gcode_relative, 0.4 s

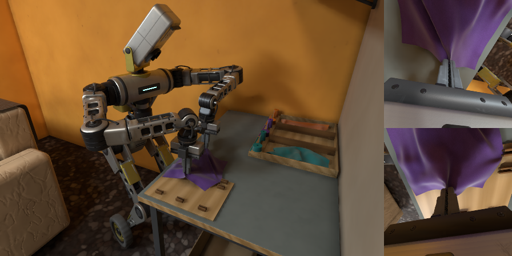R 459 -100 798, -4 -1 -100, 92 38 -4, 3. L 380 88 795, -3 -1 -100, -93 -37 3, 3. Base. Camera 992 -586 1321, -65 63 -44, 70 72 -1

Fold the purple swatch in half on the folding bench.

T1 G91 G1 X-18.1 Y-5.4 Z28.8 A-1.2 B3.6 C-0.1 S5.5
T2 G91 G1 X-20.7 Y-3.5 Z29.5 A-0.9 B3.5 C0.1 S5.2
